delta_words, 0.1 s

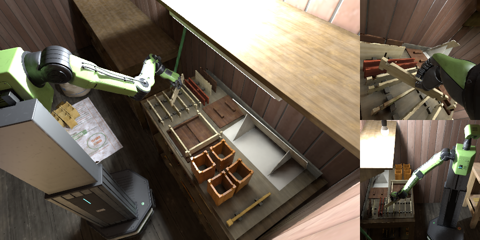R -89 907 947, 16 99 -4, 92 -17 -35, 5, tips 14 37 125, 23 57 126, 7 58 125, -10 38 58. Base. Camera 1054, -6 80 60, 100 8 0

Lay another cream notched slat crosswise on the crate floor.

R left 6 up 5 near 1 cw 9 tipleft 1 close 5t501508497i499495498m500497498r500500500 B500500500
